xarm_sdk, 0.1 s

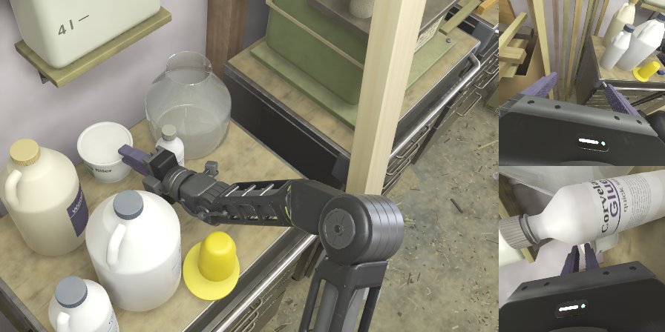R 369 -733 114, 71 -63 -32, -24 21 -95, 14. L 376 -2 228, 42 -70 -57, -84 -54 3, 110. Camera 226 -75 1064, -10 -55 -83, -99 4 10
right.set_servo_cartesian([369.4, -732.9, 114.2, -108.5, 0.0, -131.4])
right.set_gripper_position(112)
left.set_servo_cartesian([375.6, -1.9, 228.1, 177.0, -54.9, -55.1])
left.set_gripper_position(850)

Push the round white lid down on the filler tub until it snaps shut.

right.set_servo_cartesian([373.1, -734.7, 123.0, -116.2, 0.1, -131.4])
right.set_gripper_position(4)
left.set_servo_cartesian([375.8, -1.1, 228.0, 176.9, -55.0, -55.0])
